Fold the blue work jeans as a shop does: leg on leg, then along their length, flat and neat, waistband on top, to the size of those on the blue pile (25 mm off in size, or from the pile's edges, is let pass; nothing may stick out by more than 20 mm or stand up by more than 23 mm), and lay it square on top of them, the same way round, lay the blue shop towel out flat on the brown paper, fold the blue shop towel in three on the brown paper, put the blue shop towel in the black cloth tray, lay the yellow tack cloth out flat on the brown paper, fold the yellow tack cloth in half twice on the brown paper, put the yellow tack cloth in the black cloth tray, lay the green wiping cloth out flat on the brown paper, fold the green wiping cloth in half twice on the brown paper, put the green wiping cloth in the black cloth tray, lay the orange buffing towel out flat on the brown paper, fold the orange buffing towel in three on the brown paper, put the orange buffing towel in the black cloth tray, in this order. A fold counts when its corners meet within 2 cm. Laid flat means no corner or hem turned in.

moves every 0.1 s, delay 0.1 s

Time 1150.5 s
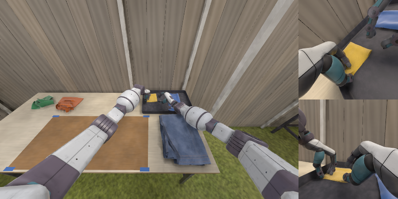C542 R524670443436562545500442581024t521536653i530580654m506580654e608618302 L492683454501600503465503406023t521464653i529420655m506420654e439615323 E500542

hold
Lm500499500
Lt500502500i500499500m500498500
L500502502t500505500i500496500m500494500
L501502503t500506500
L501502503m500494501
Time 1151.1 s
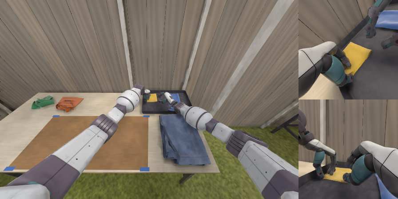C542 R524670443436562545500442581024t521536653i530580654m506580654e608618302 L492683454501600503465503406026t521465653i529419655m506419654e440615324 E500542

Lt500504501
hold
hold
hold
L500502502t501507500i500496500m500495500
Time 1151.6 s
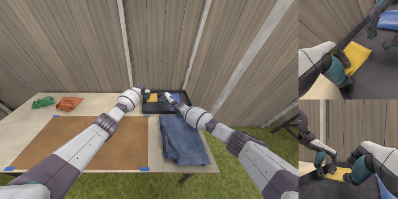C542 R524670443436562545500442581024t521536653i530580654m506580654e608618302 L493683455501600503465503406033t521468653i529416655m506414654e441614325 E500542

L501502503t501509500i500495500m500493500
Lt501509500m500493500
L500502501
hold
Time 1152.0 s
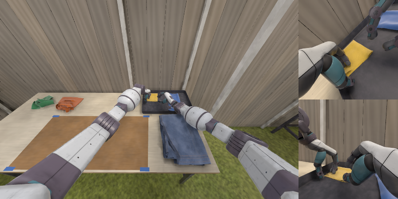C542 R524670443436562545500442581024t521536653i530580654m506580654e608618302 L493683456501600503465503406045t522475653i530411655m506408654e442613325 E500542

L500502500t500503500m500500501
Lt500502500
Lm500501501
L500500501499498500500t499500500m500501500
L501497501498497500500m500501500
L502496500497496501500t500497500m500502500
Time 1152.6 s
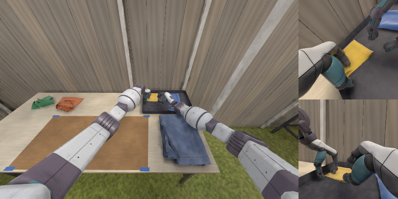C542 R524670443436562545500442581024t521536653i530580654m506580654e608618302 L493683456501600502467502406047t522477653i530411655m506409655e442613325 E500542

L502496498496495501500t500497500
L501497496496495501500t500497500
L499499495496495502500
L499500495497494501500
